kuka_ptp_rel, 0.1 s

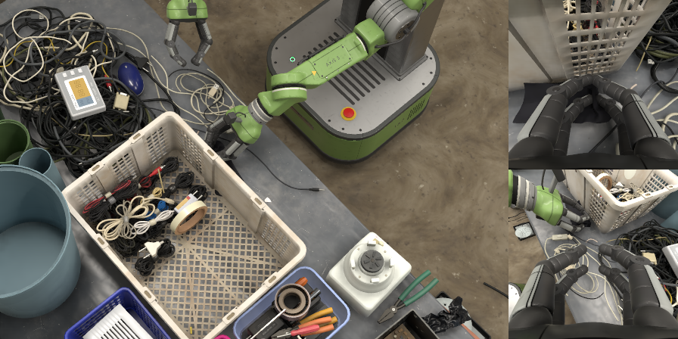R joints 1 -25 73 66 67 -95 58, 577 -57 142, 49 60 -63, 84 -50 18, 16, tips 18 -16 146, 18 16 147, -18 16 147, -18 -17 147. L joints -5 -23 65 50 23 -43 88, 663 118 29, 81 -19 -56, -22 -97 2, 0, tips 18 3 148, 18 -7 149, -18 -6 148, -18 10 148. Torso joints 513. Camera 1145 805 1795, -28 -30 -91, -75 66 1

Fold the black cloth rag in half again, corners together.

L: PTP_REL {A1 1.27, A2 0.04, A3 0.58, A4 0.05, A5 3.40, A6 -1.48, A7 -0.66}
L: GRIP(0.4)
